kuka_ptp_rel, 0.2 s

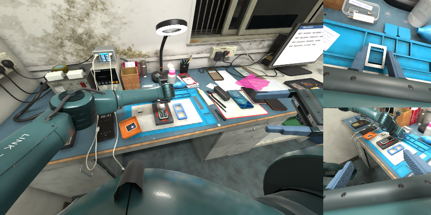R joints -26 40 65 124 126 -93 127, 272 -354 212, 47 81 -34, 88 -46 12, 110. L joints 81 -10 -103 58 -140 65 87, 622 -110 27, 73 0 -68, 0 -100 1, 41. Torso joints 279. Camera 109 -16 450, 70 -14 -70, -20 -98 0

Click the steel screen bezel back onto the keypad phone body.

R: PTP_REL {A1 -0.01, A2 -0.02, A3 0.06, A4 0.05, A5 0.02, A6 -0.01, A7 0.02}
L: PTP_REL {A1 1.83, A2 1.21, A3 0.99, A4 3.30, A5 0.89, A6 2.19, A7 0.13}
L: GRIP(31.9)
